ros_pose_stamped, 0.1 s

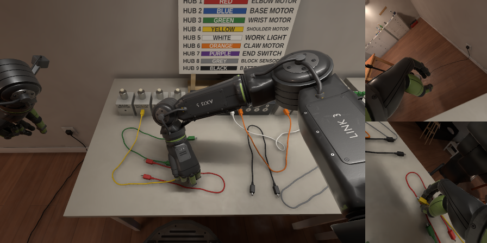R 307 -21 18, 1 -3 -100, -92 -40 0, 15, tips 15 32 124, 24 62 125, 6 62 125, -10 41 66, -21 39 59. L 384 428 144, 3 0 -100, -1 -100 0, 22, tips 15 -28 125, 24 -65 126, 7 -66 126, -10 -41 66, -21 -40 59. Base. Head 0 52. Camera 98 3 551, 62 0 -79, 0 -100 0
right_pose: {position: {x: 0.3070, y: -0.0207, z: 0.0176}, orientation: {x: 0.836, y: -0.548, z: 0.014, w: 0.011}}
right_gripper: {position: 0.0147}
right_thumb: {thumb_x: 0.0149, thumb_y: 0.0319, thumb_z: 0.1242}
right_index: {index_x: 0.0238, index_y: 0.0616, index_z: 0.1253}
right_middle: {middle_x: 0.0064, middle_y: 0.0616, middle_z: 0.1249}
right_ring: {ring_x: -0.0096, ring_y: 0.0405, ring_z: 0.0656}
right_little: {little_x: -0.0213, little_y: 0.0392, little_z: 0.0593}
left_pose: {position: {x: 0.3842, y: 0.4277, z: 0.1439}, orientation: {x: 1.000, y: -0.007, z: 0.016, w: 0.001}}
left_gripper: {position: 0.0225}
left_thumb: {thumb_x: 0.0152, thumb_y: -0.0282, thumb_z: 0.1246}
left_index: {index_x: 0.0237, index_y: -0.0652, index_z: 0.1256}
left_middle: {middle_x: 0.0068, middle_y: -0.0661, middle_z: 0.1256}
left_ring: {ring_x: -0.0100, ring_y: -0.0408, ring_z: 0.0659}
left_little: {little_x: -0.0212, little_y: -0.0396, little_z: 0.0590}
base: {forward: 0.0000, left: 0.0000, turn_left: 0.000}
head: {pan: 0.000, tilt: 0.906}

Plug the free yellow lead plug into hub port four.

right_pose: {position: {x: 0.3069, y: -0.0198, z: 0.0177}, orientation: {x: 0.836, y: -0.548, z: 0.014, w: 0.011}}
right_gripper: {position: 0.0072}
right_thumb: {thumb_x: 0.0149, thumb_y: 0.0359, thumb_z: 0.1242}
right_index: {index_x: 0.0238, index_y: 0.0574, index_z: 0.1252}
right_middle: {middle_x: 0.0064, middle_y: 0.0576, middle_z: 0.1249}
right_ring: {ring_x: -0.0096, ring_y: 0.0402, ring_z: 0.0652}
right_little: {little_x: -0.0206, little_y: 0.0393, little_z: 0.0592}
left_pose: {position: {x: 0.3842, y: 0.4277, z: 0.1438}, orientation: {x: 1.000, y: -0.007, z: 0.016, w: 0.001}}
left_gripper: {position: 0.0229}
left_thumb: {thumb_x: 0.0151, thumb_y: -0.0283, thumb_z: 0.1246}
left_index: {index_x: 0.0234, index_y: -0.0660, index_z: 0.1256}
left_middle: {middle_x: 0.0068, middle_y: -0.0660, middle_z: 0.1256}
left_ring: {ring_x: -0.0100, ring_y: -0.0406, ring_z: 0.0650}
left_little: {little_x: -0.0209, little_y: -0.0396, little_z: 0.0591}
